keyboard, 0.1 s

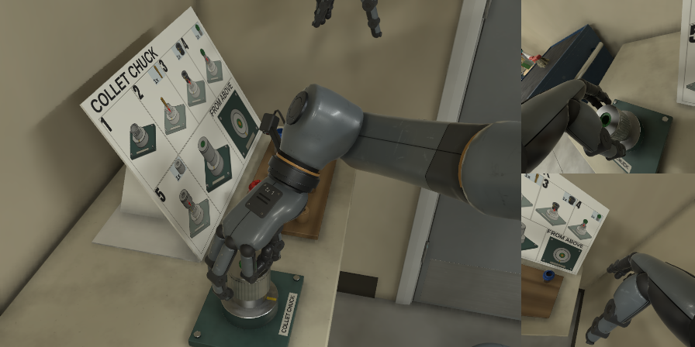R 162 338 946, 0 100 0, -83 0 56, 96, tips 17 -13 122, 29 106 124, 6 107 125, -18 107 121. L -19 500 475, 0 100 0, 75 0 66, 73, tips 16 -2 124, 28 -91 125, 6 -92 125, -13 -40 67. Camera 588, 0 59 81, 100 1 0

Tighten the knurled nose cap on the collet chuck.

-
